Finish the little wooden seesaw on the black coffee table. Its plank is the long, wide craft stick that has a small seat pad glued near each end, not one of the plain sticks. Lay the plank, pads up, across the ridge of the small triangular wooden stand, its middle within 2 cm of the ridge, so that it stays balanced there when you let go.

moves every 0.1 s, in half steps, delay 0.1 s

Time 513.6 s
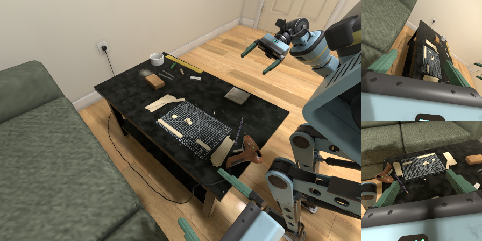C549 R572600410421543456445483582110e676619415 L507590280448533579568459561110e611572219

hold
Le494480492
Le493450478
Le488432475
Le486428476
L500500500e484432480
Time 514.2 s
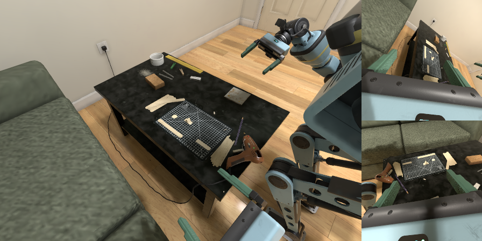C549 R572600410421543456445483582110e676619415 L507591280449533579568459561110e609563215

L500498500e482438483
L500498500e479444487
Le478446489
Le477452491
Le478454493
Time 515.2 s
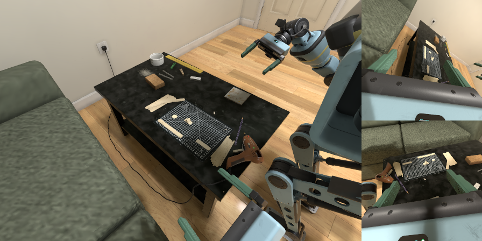C549 R572600410421543456445483582110e676619415 L507591280448533579567459561110e596532210

L497498502500500500460e476468500
L480502509500500500460e468498492
L460508522500500500460e459534486
L453518549500500500460e448558484
L460524573498500501469
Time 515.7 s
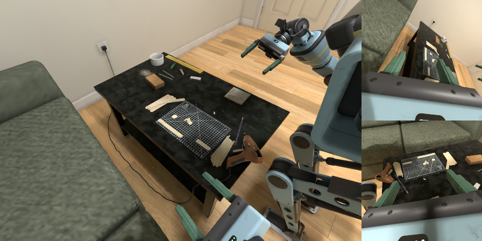C549 R572600410421543456445483582110e676619415 L501593285449533579567459561058e586535207

L471530590495500503500
L481536597491500504500
L488540600485498503500
L492544602482498505500
Re500498500 L494546601480500506500e391574528
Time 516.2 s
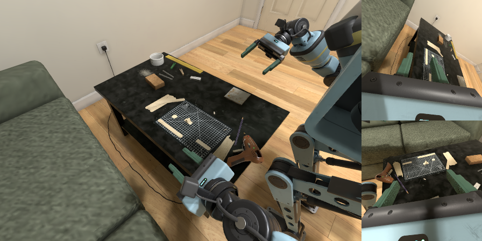C549 R572600410421543456445483582110e676619415 L496601308447538576568466565042e568550207

L497544599479500505500e382568544
L500540585482500502500e390548548
L500534568485500503500e403528549
L500532560488500503500e404514555
L500526553489500502500
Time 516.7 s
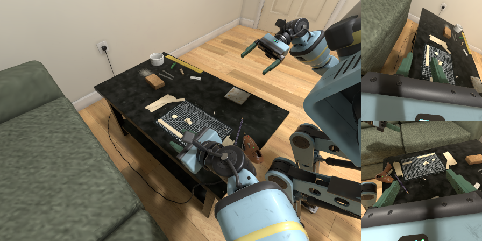C549 R572600410421543456445483582110e676619415 L495612331445547569570480569042e539565218

L498522540492500503500
L500518532494500502500
L500518529494500502500
L499518530493500500500
L500518532493500500500
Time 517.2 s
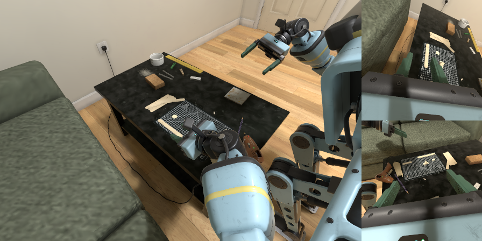C549 R572600410421543456445483582110e676619415 L495617341444551565570487571042e523568230

L500524539494500502500
L497536555489500502500
L497548570485500503500
L495556578486500505500
L491562579488500503500
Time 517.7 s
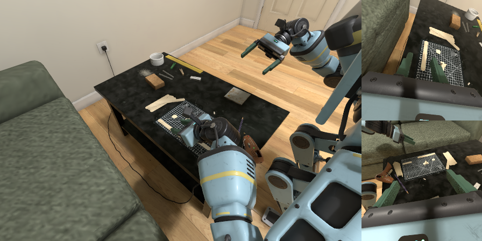C549 R572600410421543456445483582110e676619415 L494627355442556560570496572042e524589243

L487562567492502503500
L484556552
L485548535
L487536521
L492522510
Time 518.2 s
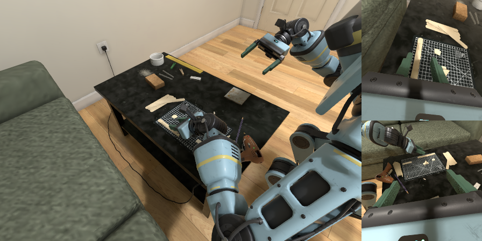C549 R572600410421543456445483582110e676619415 L490643370441557557570500571042e527606262

hold
L500500500
hold
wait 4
L493506497500500500491
L488512493
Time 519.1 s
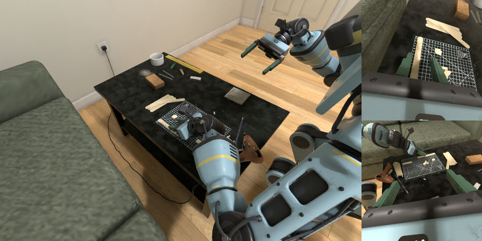C549 R572600410421543456445483582110e676619415 L489644370441557557570500571042e528606262

L488518493
L492524496
L497524499
L500520500
L500514500
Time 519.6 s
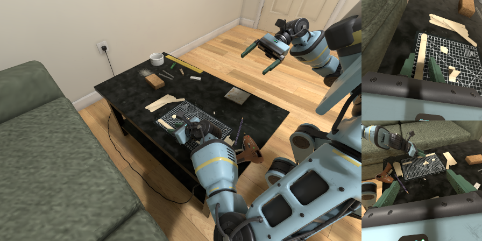C549 R572600410421543456445483582110e676619415 L487649369441557557570500571033e529607262

L500512500
hold
hold
L500500500500500500480
hold
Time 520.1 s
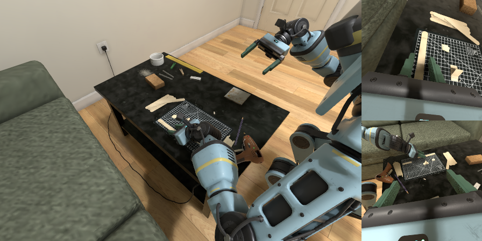C549 R572600410421543456445483582110e676619415 L487651369441557557570500571033e529607262

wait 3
L500500500500500500495
hold
hold
L502488499
L503476501
L508462504
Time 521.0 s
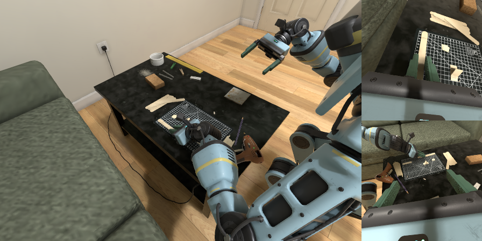C549 R572600410421543456445483582110e676619415 L488649369441557558570500571017e528607262

L517456508
L536454514499502498500
L555460523e508514519
L563476529499502498500e521528527
L565496528499502498500
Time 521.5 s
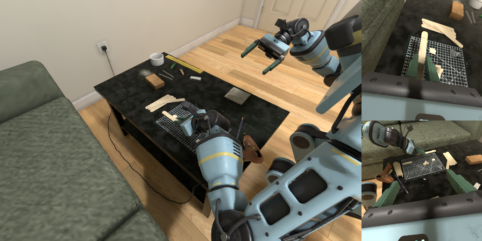C549 R572600410421543456445483582110e676619415 L495639372443558558571500571017e528607264

L555514523
L541522518500502500500
L524524510
L511520505
L504514502
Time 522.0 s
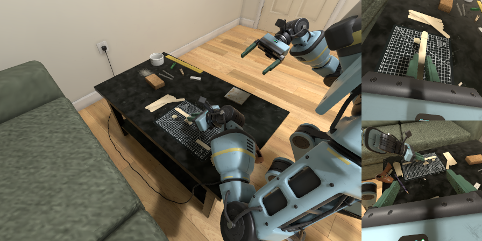C549 R572600410421543456445483582110e676619415 L508643377444559558572500570017e534614269

L500508500
L500504500
L500502500
hold
hold
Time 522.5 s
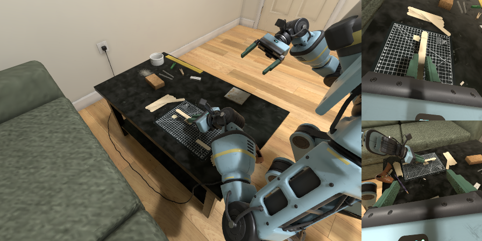C549 R572600410421543456445483582110e676619415 L508644378444559558572500570017e535614269

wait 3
L498502501
L498504501
L498506501
L500506500
hold
L500502500
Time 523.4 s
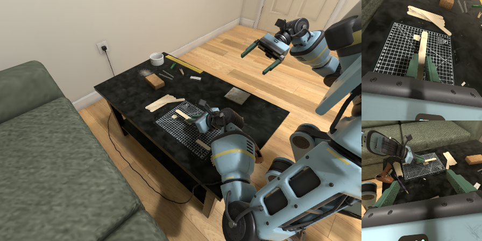C549 R572600410421543456445483582110e676619415 L508645378444559558572500570017e535614269

hold
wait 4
L500496500
L500494500497500499500
L500498500
L500502500
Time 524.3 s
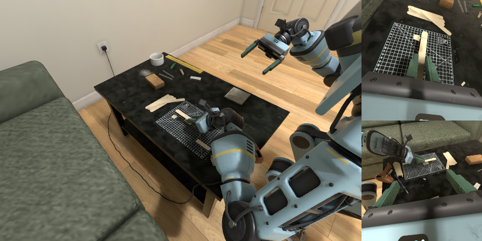C549 R572600410421543456445483582110e676619415 L508645378444559558572500570017e535614269

hold
L500502500
hold
hold
hold
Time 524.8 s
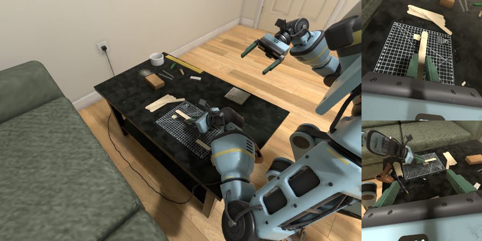C549 R572600410421543456445483582110e676619415 L508645378444559558572500570017e535614270

hold
hold
L500502500
hold
L500504500
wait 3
L500500500500500500519
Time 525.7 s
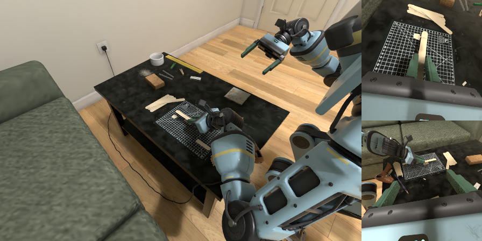C549 R572600410421543456445483582110e676619415 L508646378444559558572500570017e535614270

hold
hold
hold
L502494499500500500524
L504482495
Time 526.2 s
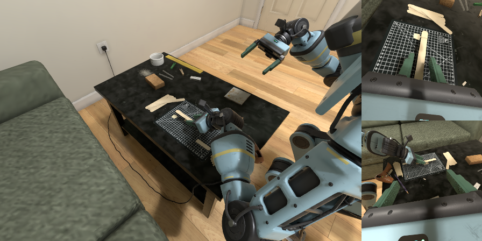C549 R572600410421543456445483582110e676619415 L508646378444559558572500569036e535614270

L506468491
L509456489
L516444484
L521434478
L525430473
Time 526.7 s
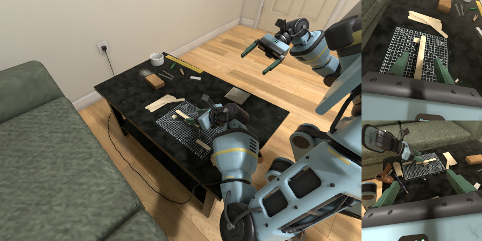C549 R572600410421543456445483582110e676619415 L510637375444559558572500569060e533612268

L525432473
L523444477
L521454481
L513470487
L506488494
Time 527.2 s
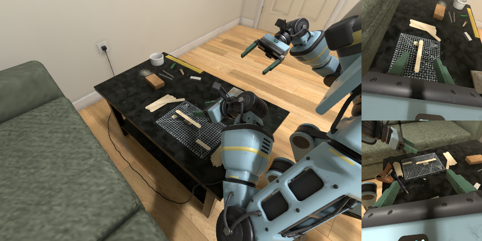C549 R572600410421543456445483582110e676619415 L517619368444559558572500569060e530609265

hold
hold
hold
hold
hold
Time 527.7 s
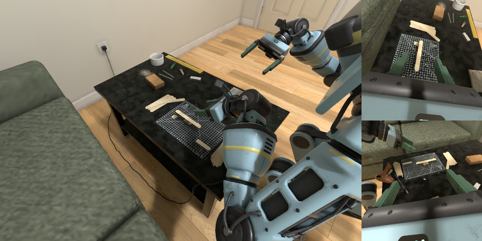C549 R572600410421543456445483582110e676619415 L517619368444560558572500569060e530610265

hold
hold
hold
hold
hold
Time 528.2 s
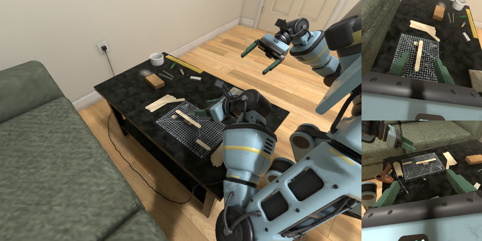C549 R572600410421543456445483582110e676619415 L517619368444560558572500569060e530610265

done
